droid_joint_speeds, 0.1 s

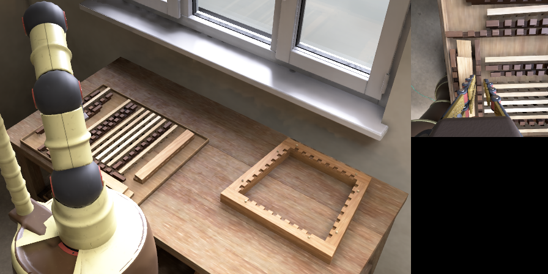R joints -53 26 36 91 -1 27 -36, 360 431 67, 0 -1 -100, 100 -1 0, 21. Torso joints 255. Base. Camera -485 -761 1388, 59 43 -68, 58 -81 0

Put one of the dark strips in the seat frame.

[0.01, 0.08, 0.00, -0.06, 0.00, -0.02, -0.01, 0.84, 0.000, 0.000, 0.000, 0.00]
